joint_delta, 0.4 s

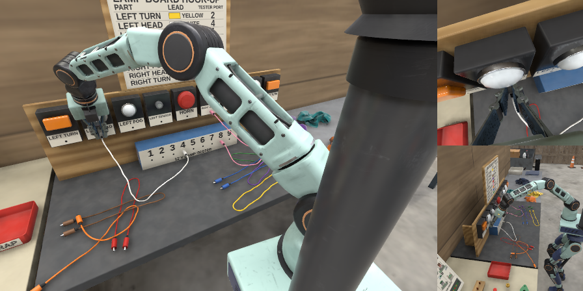R joints -37 46 11 59 -31 53 48, 636 441 197, 49 7 -87, 14 -99 0, 13. Torso joints 359. Base. Camera -158 268 558, 81 -28 -52, -33 -94 -1

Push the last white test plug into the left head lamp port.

R498499500498500503500516 B500500500
